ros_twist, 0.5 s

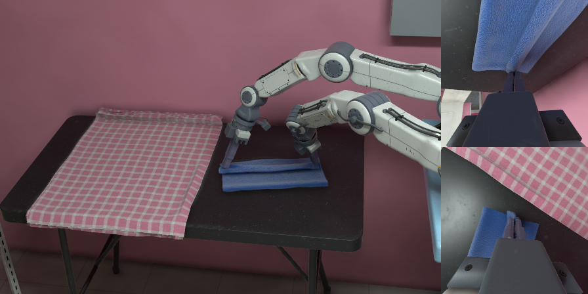R 926 -303 794, 36 14 -92, 45 -89 4, 3. L 656 -355 794, -15 -49 -86, 69 -68 26, 3. Camera 562 1355 1915, 19 -83 -53, -98 -19 -5

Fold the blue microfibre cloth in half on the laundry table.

right_twist: {linear: {x: 0.001, y: -0.013, z: -0.016}, angular: {x: 0.00, y: 0.00, z: 0.00}}
right_gripper: {position: 0.002}
left_twist: {linear: {x: 0.001, y: -0.012, z: -0.016}, angular: {x: -0.01, y: 0.00, z: 0.01}}
left_gripper: {position: 0.002}
